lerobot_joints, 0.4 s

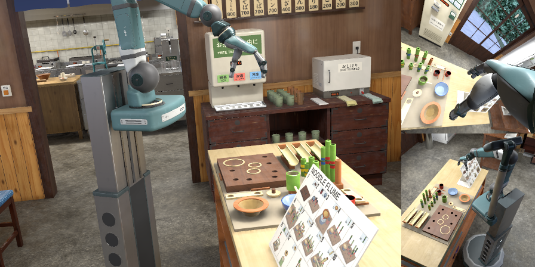R joints -2 -14 132 25 1, 457 29 521, 0 1 -100, 100 2 0, 96, tips 15 -11 123, 24 104 125, 6 105 125. Torso joints 861. Base. Camera 880 -1406 736, -38 88 -27, 92 37 -8
{"j1.pos": -1.9, "j2.pos": -14.1, "j3.pos": 132.1, "j4.pos": 25.2, "j5.pos": 0.8, "grip.pos": 100, "thumb_x.pos": 15.2, "thumb_y.pos": -10.6, "thumb_z.pos": 123.4, "index_x.pos": 23.7, "index_y.pos": 104.3, "index_z.pos": 124.6, "middle_x.pos": 5.9, "middle_y.pos": 104.8, "middle_z.pos": 125.3, "t1.pos": 861.2, "forward.pos": 0.0, "left.pos": 0.0, "turn_left.pos": 0.0}

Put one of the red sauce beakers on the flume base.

{"j1.pos": -2.8, "j2.pos": -10.3, "j3.pos": 132.2, "j4.pos": 21.3, "j5.pos": 0.9, "grip.pos": 100, "thumb_x.pos": 15.2, "thumb_y.pos": -9.9, "thumb_z.pos": 123.7, "index_x.pos": 23.7, "index_y.pos": 103.0, "index_z.pos": 125.8, "middle_x.pos": 6.0, "middle_y.pos": 104.0, "middle_z.pos": 125.3, "t1.pos": 861.2, "forward.pos": 0.0, "left.pos": 0.0, "turn_left.pos": 0.0}
